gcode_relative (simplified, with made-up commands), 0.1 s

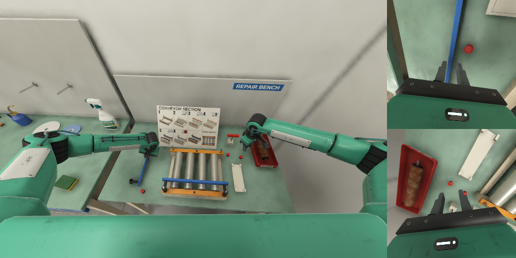R 541 -319 1031, 0 -11 -99, -53 84 -9, 36. L 549 295 912, 3 35 -94, -10 -93 -35, 25. Base. Camera 134 -1 1675, 65 0 -76, -1 -100 0

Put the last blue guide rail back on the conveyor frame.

T1 G91 G1 X-6.6 Y-0.8 Z0.1 A0.8 B0.6 C6.6 S36.3
T2 G91 G1 X0.4 Y0.6 Z-0.4 A0.1 B-0.3 C0.2 S25.5
